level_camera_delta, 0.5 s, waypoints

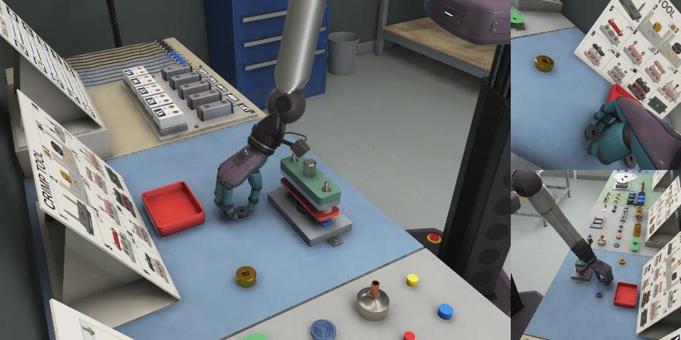R -50 605 744, 0 100 0, -89 0 -45, 23, tips 14 28 124, 21 67 126, 4 64 125, -12 60 122, -28 61 109. Camera 1401, -2 56 83, 100 4 0

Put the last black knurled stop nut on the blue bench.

R503458500500498500539t501480500i500519500m500521500r500526500l498525501
